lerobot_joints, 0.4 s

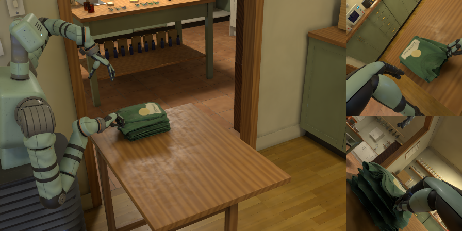R joints 6 5 -39 137 -7 -67 38, 419 -19 76, 60 20 -78, 74 25 63, 0, tips 12 37 105, 18 43 106, 4 42 106. L joints 115 83 -79 131 123 -87 88, 410 162 241, -25 -1 -97, -94 24 24, 81, tips 12 10 103, 18 -89 104, 3 -89 105. Torso joints 188. Base. Camera -25 -1516 903, 38 81 -45, 90 -44 -5
{"right_j1.pos": 6.1, "right_j2.pos": 5.0, "right_j3.pos": -38.5, "right_j4.pos": 136.7, "right_j5.pos": -6.8, "right_j6.pos": -67.2, "right_j7.pos": 38.4, "right_grip.pos": 0, "right_thumb_x.pos": 12.3, "right_thumb_y.pos": 37.0, "right_thumb_z.pos": 105.1, "right_index_x.pos": 18.3, "right_index_y.pos": 42.5, "right_index_z.pos": 105.7, "right_middle_x.pos": 3.6, "right_middle_y.pos": 41.6, "right_middle_z.pos": 105.7, "left_j1.pos": 114.6, "left_j2.pos": 82.8, "left_j3.pos": -78.7, "left_j4.pos": 130.8, "left_j5.pos": 122.5, "left_j6.pos": -87.0, "left_j7.pos": 87.9, "left_grip.pos": 100, "left_thumb_x.pos": 12.4, "left_thumb_y.pos": 10.4, "left_thumb_z.pos": 103.2, "left_index_x.pos": 17.9, "left_index_y.pos": -88.7, "left_index_z.pos": 104.4, "left_middle_x.pos": 2.9, "left_middle_y.pos": -89.0, "left_middle_z.pos": 105.3, "t1.pos": 187.6, "forward.pos": 0.0, "left.pos": 0.0, "turn_left.pos": 0.0}

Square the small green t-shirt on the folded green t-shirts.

{"right_j1.pos": 8.3, "right_j2.pos": 7.3, "right_j3.pos": -39.0, "right_j4.pos": 136.2, "right_j5.pos": -6.6, "right_j6.pos": -68.4, "right_j7.pos": 42.1, "right_grip.pos": 1, "right_thumb_x.pos": 18.5, "right_thumb_y.pos": 77.0, "right_thumb_z.pos": 79.9, "right_index_x.pos": 14.5, "right_index_y.pos": 16.2, "right_index_z.pos": 89.6, "right_middle_x.pos": 4.4, "right_middle_y.pos": 27.4, "right_middle_z.pos": 96.8, "left_j1.pos": 114.5, "left_j2.pos": 82.8, "left_j3.pos": -78.7, "left_j4.pos": 130.8, "left_j5.pos": 122.4, "left_j6.pos": -87.0, "left_j7.pos": 87.9, "left_grip.pos": 100, "left_thumb_x.pos": 12.4, "left_thumb_y.pos": 10.1, "left_thumb_z.pos": 103.6, "left_index_x.pos": 17.8, "left_index_y.pos": -88.7, "left_index_z.pos": 104.5, "left_middle_x.pos": 3.0, "left_middle_y.pos": -89.2, "left_middle_z.pos": 105.2, "t1.pos": 188.2, "forward.pos": 0.0, "left.pos": 0.0, "turn_left.pos": 0.0}
